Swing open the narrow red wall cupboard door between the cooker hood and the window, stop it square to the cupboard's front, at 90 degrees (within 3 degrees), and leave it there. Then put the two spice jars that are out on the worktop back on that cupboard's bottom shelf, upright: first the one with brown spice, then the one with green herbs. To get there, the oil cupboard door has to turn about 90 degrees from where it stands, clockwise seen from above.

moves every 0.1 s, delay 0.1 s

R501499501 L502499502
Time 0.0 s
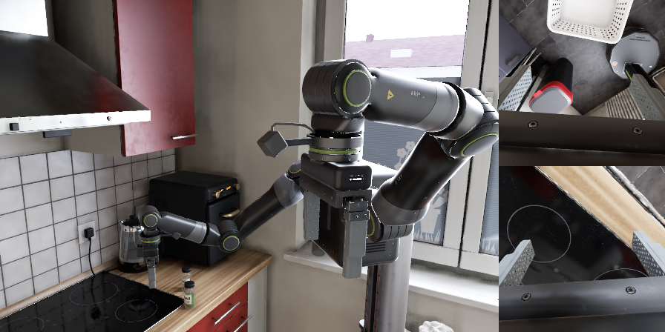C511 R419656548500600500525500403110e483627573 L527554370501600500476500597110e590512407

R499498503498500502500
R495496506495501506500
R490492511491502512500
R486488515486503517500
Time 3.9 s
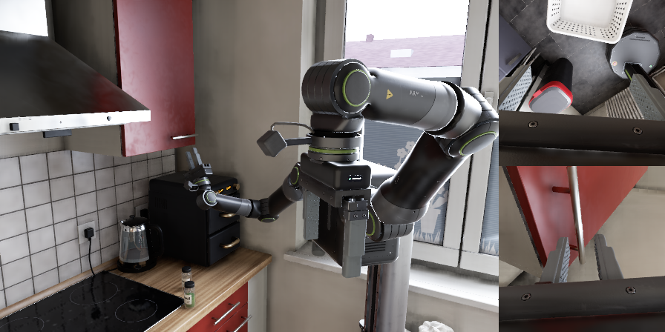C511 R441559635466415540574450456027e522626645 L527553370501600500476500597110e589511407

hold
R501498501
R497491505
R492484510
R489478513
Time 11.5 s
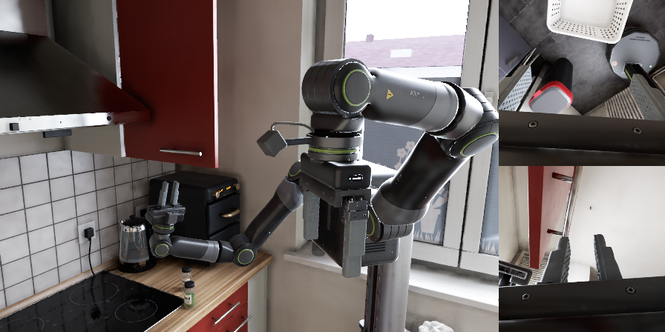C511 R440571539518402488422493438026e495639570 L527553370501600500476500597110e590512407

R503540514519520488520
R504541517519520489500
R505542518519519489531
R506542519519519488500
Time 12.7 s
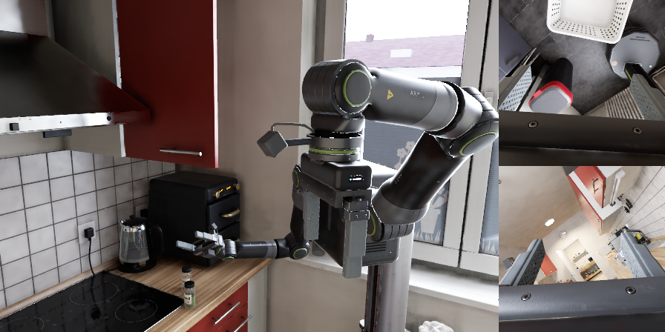C511 R447628563435457438426552541084e551654617 L527554370501600500476500597110e589511407

R510542530519519489500
R511542532519519489500
R511542534519519489500
R511542537520520489500
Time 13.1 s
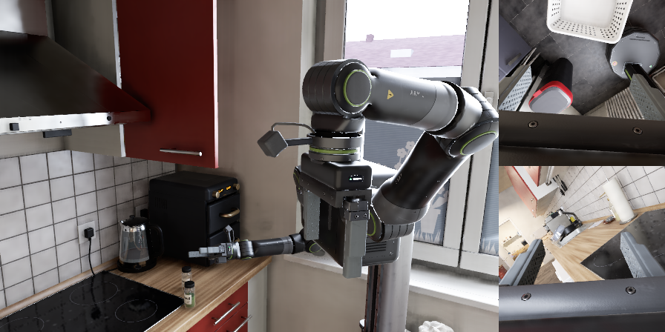C511 R451647577414487451451545574084e567650624 L528554370501600500476500597110e589511408

R510542539520520490500
R507544543520521490500
R504545546520521489500
R499543546519520490500
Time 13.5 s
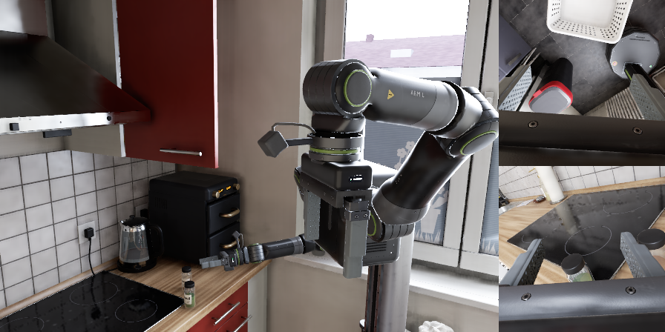C511 R455666594403512481484524596084e577648624 L528554370501600500476500597110e589511408

R494538541517518491500
R492528530512513493500
R494517519507508496500
R497508509504504498500
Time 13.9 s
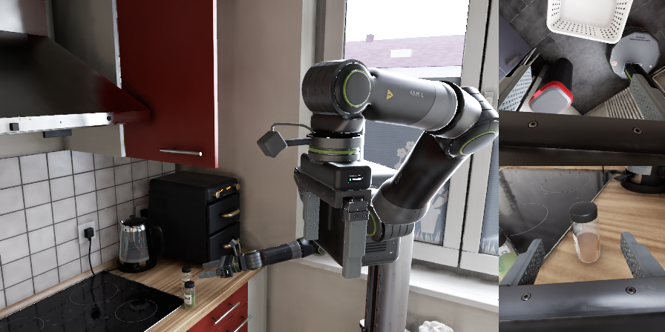C511 R452679608403525505506503600084e575650621 L527554370501600500476500597110e589511408

R500502503501502499500
hold
hold
hold
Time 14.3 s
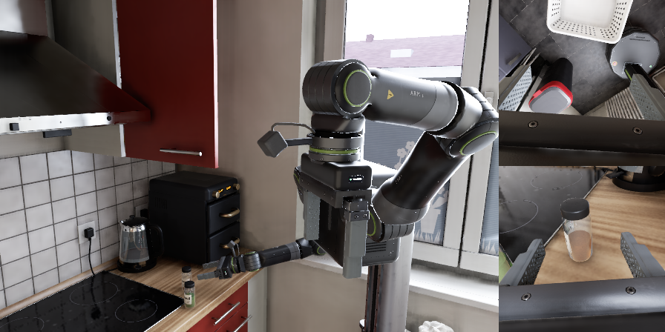C511 R452681610404526510511500599084e574651620 L528554370501600500476500597110e589511408

hold
R499501500
hold
R500500500
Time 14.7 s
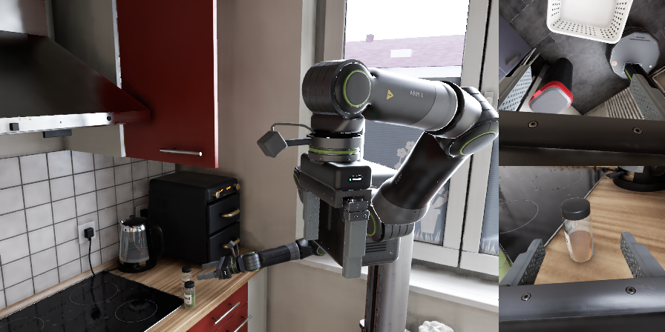C511 R451681610404526510511500599084e574651620 L527554370501600500476500597110e589511408

hold
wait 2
R494501500
R486503500
R477506501
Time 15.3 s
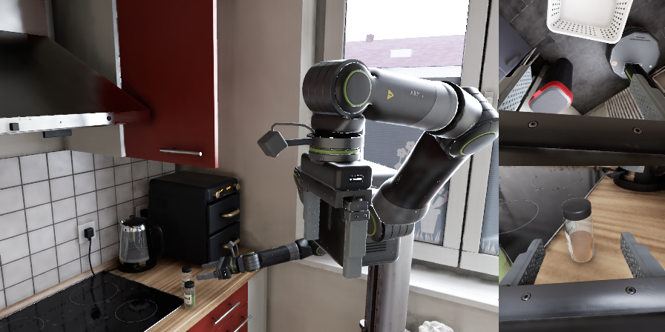C511 R450682610404526510511500599084e572652619 L528554370501600500476500597110e589511408

R472508502500500500480
R472507503
R477506504
R483504503
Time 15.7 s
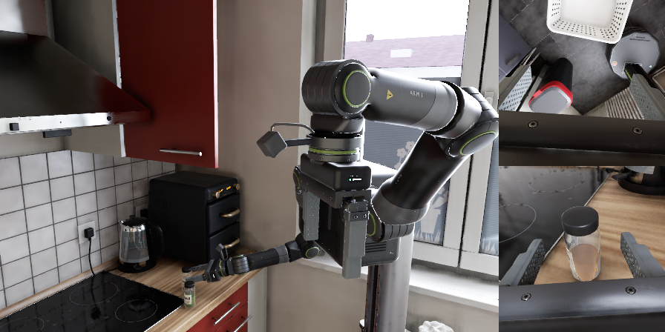C511 R438685610404526510511500599083e561654618 L527554370501600500476500597110e589511408

R489503502
R495501502
R499500501
hold
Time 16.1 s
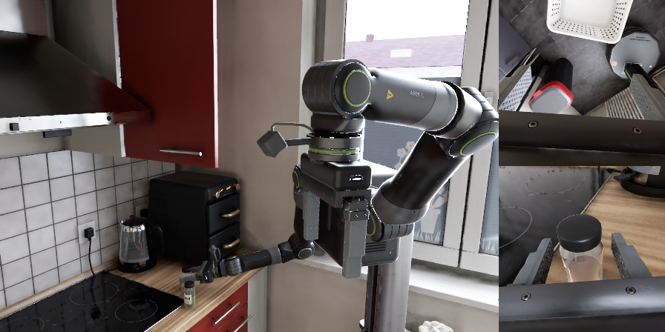C511 R433686611404526510510500599064e555654617 L527554370501600500476500597110e589511408

R501500501500500500460
R501500501500500500460
R501500501500500500460
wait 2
R501499501500500500460
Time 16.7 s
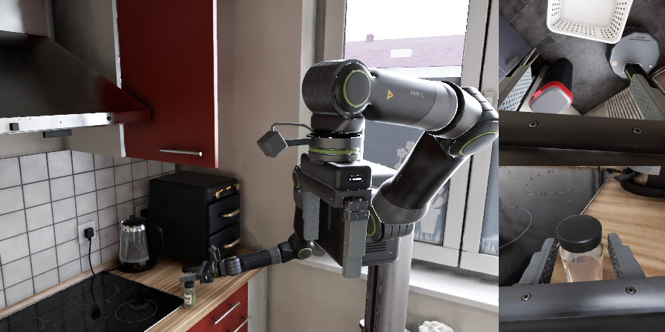C511 R432686611404526510510500599049e555654617 L527554370501600500476500597110e589511408

R501499501500500500490
R501499501500500500490
R501499501500500501490
hold
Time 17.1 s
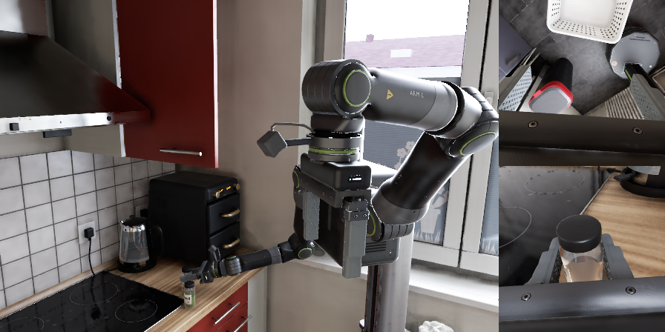C511 R433686611404526510511500599041e555654617 L527554370501600500476500597110e589511408

R501500500
hold
hold
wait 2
R501490501
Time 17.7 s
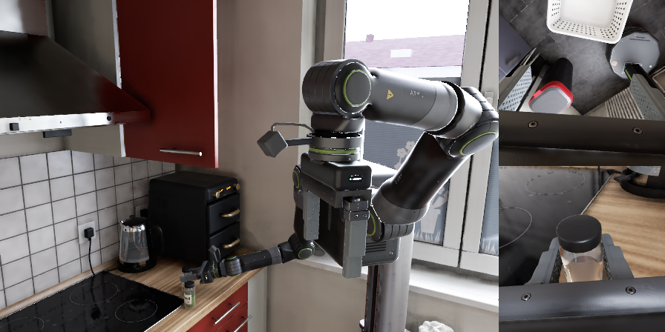C511 R433686611404526510510499599041e555655617 L527554370501600500476500597110e589511408

R500479502
R499465503499501500500
R498453504499503501500
R496446505500503501500
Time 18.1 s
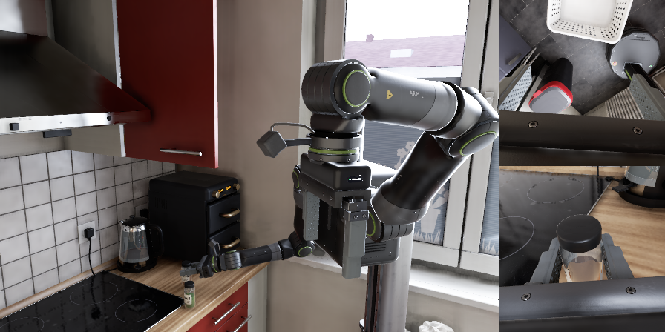C511 R432680611404526511511500599041e556653621 L527554370501600500476500597110e589511408

R493444506500503501500
R490443506500503500500
R489443505
R490443504501501500500
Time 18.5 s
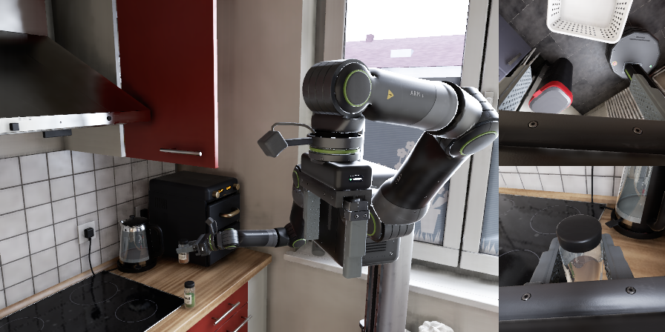C511 R429654613405526515516501599041e550647631 L528554370501600500476500597110e589511408

R491443504500501500500
R491442504500502500500
R491442503
R493442502500502501500
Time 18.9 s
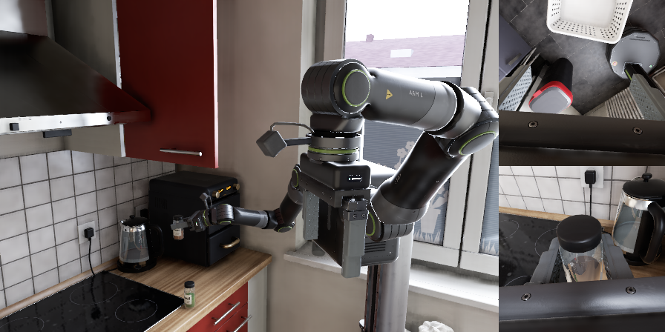C511 R424629615405526517518500598041e536634644 L527553370501600500476500597110e589511408

R494442502
R495442502500502500500
R497441502500502500500
R499441502500502500500
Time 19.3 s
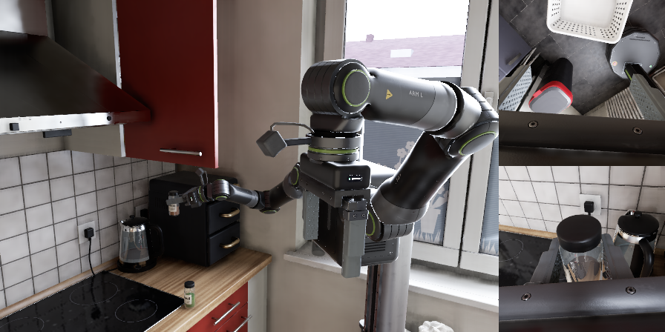C511 R421604615405526519520500598041e522616652 L527553370501600500476500597110e589511407

R500441503500503501500
R501441505
R502442506500502500500
R504442509500502500500
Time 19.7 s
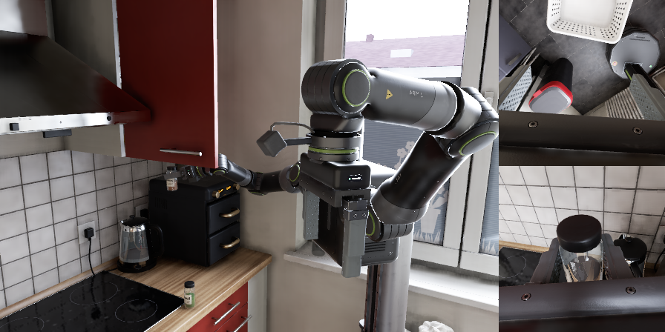C511 R420578617406526523523500597041e512596656 L527553370501600500476500597110e589511407

R504443512500502500500
R502444516501502500500
R500447520
R498455522500501501500
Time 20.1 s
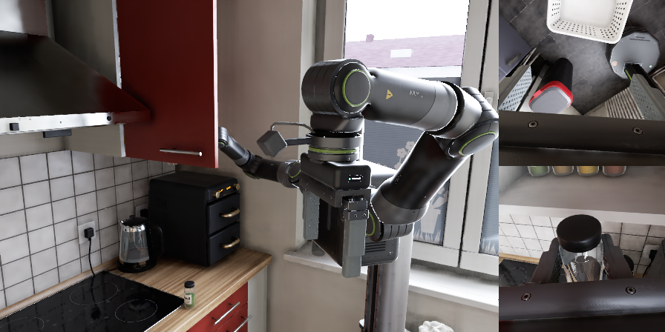C511 R421553621407527526526499596041e508578657 L527553370501600500476500597110e589511407

R496464522
R496475518
R497484512
R499492506
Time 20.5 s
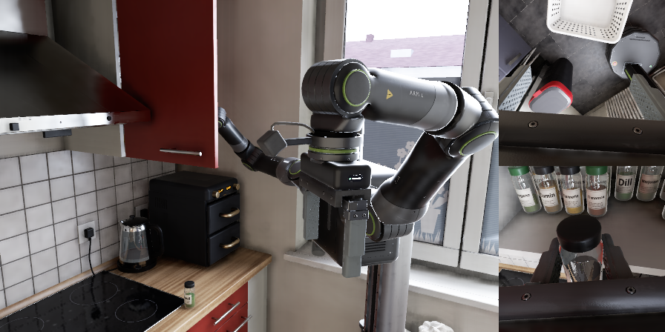C511 R419538629407527526527500596041e507570657 L527553370501600500476500597110e589511407

hold
hold
hold
hold
hold
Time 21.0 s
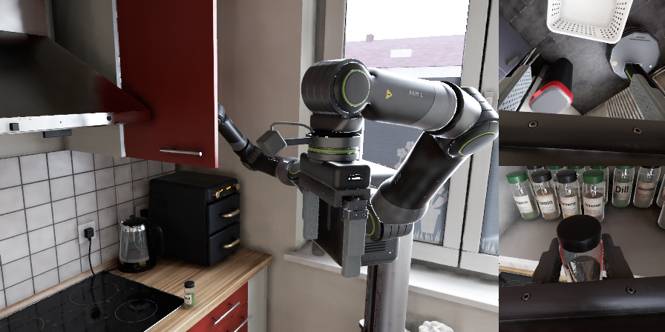C511 R418536631407526526527500596041e507570656 L527553370501600500476500597110e589511407

R503499501
R504499500
hold
hold
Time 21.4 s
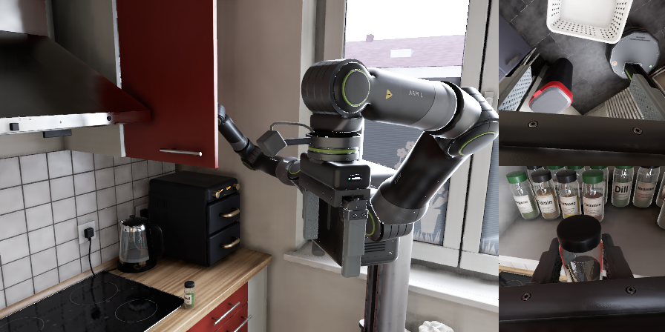C511 R418536631407526526527500596041e507570657 L527553370501600500476500597110e589511407

hold
R493499503
R482500507
R469500510
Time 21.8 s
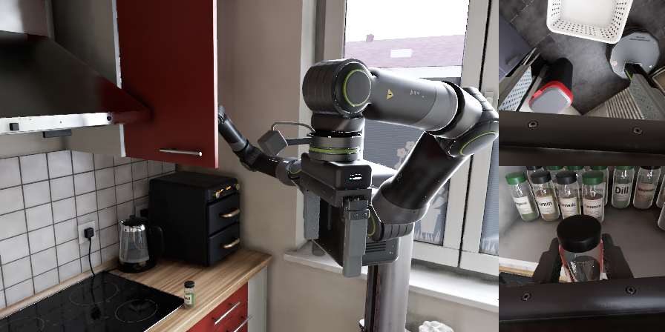C511 R416536632407526526527500596041e506571656 L528553370501600500476500597110e589511407

R461500512
R461500511
R467500510
R476503508
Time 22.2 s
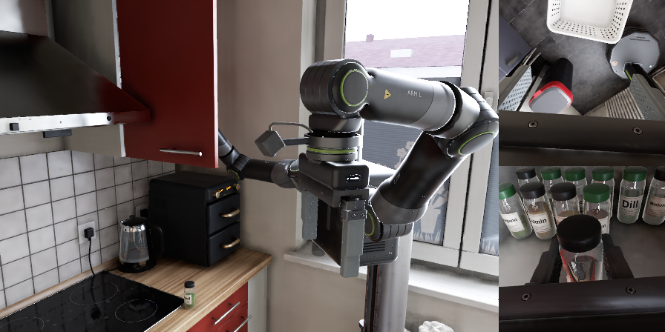C511 R399536637407527526527500596041e492578646 L527554370501600500476500597110e589511408

R485507506
R494508504
R499507502500500500515
hold
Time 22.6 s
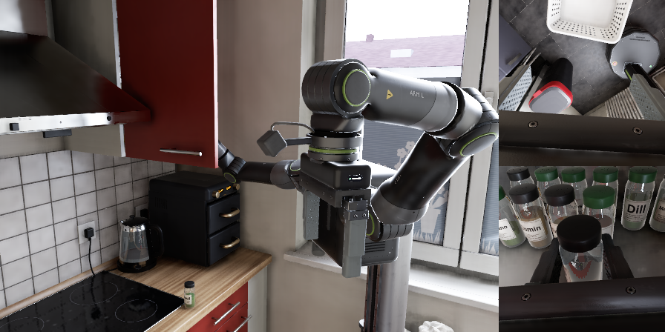C511 R392540639407526527527500596041e488580641 L527553370501600500476500597110e590512407

hold
hold
hold
hold
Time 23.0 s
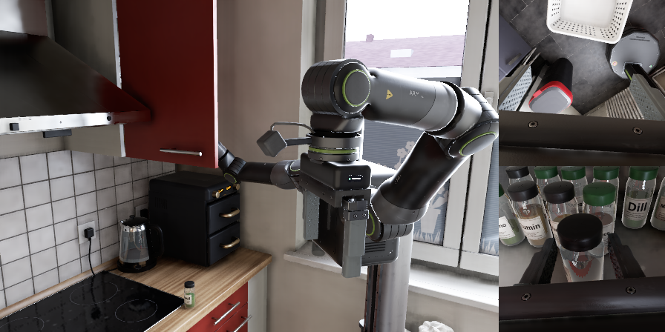C511 R392540639407526526527500596056e488581641 L527553370501600500476500597110e589512407

R503499500
hold
hold
hold
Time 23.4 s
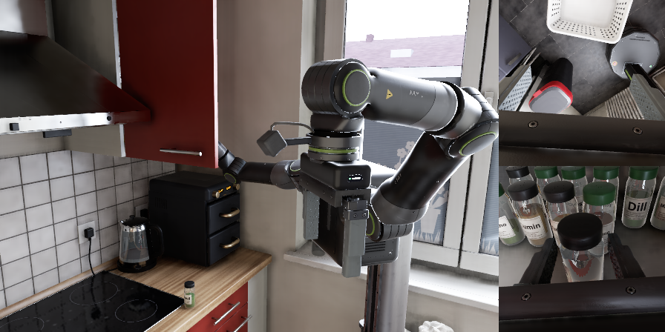C511 R392540639407526526527500596056e488581641 L527553370501600500476500597110e589512407

hold
hold
R501499500
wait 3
R510497498
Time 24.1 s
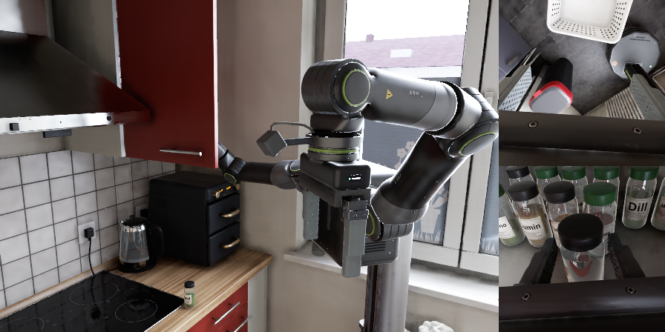C511 R392540639407526526527500596056e488581641 L527553370501600500476500597110e589512407

R521494495
R533490492
R541489488500501501500
R542496481504502504500
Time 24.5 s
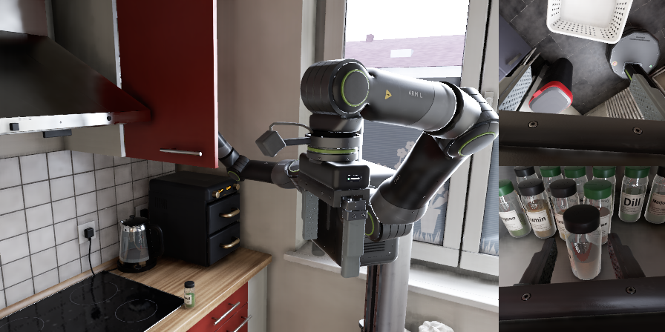C511 R402537636407526527527500596056e493579646 L527553370501600500476500597110e589512407

R538508474508503506500
R530523468508502506500
R523535465507500505505
R517544467505497504500
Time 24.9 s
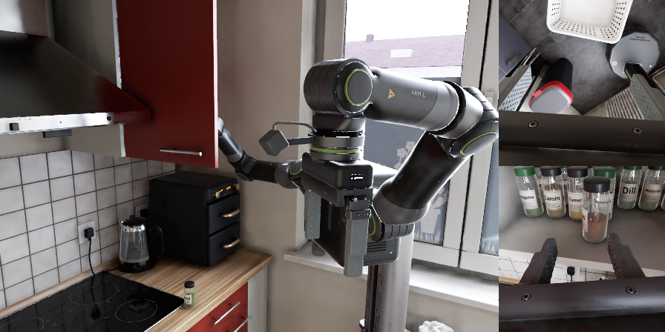C511 R416541626406516531531493595056e500581652 L528553370501600500476500597110e589511407

R513550471502496503511
R512553476501496502500
R512555479500495502505
R512556480499495502500
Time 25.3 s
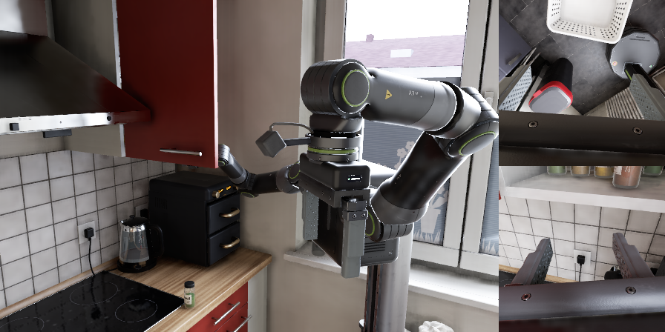C511 R422566611404509527526490596071e504599650 L527553370501600500476500597110e589511407

R513556482499495501506
R513556483498494500500
R515556483498494500506
R517555484498495500500
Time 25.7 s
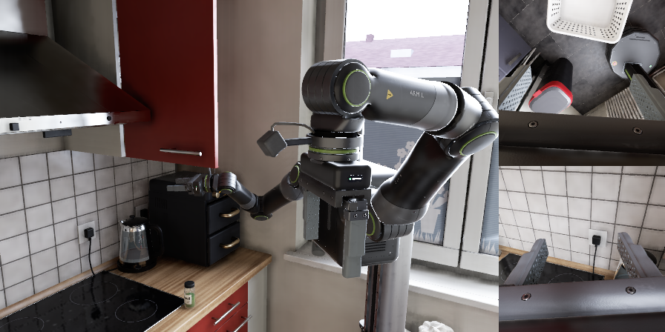C511 R427591603402508518517492598083e515623644 L527554370501600500476500597110e589511407

R519555485497496500500
R521555486497496499500
R522555486497496499500
R522554485497496499500
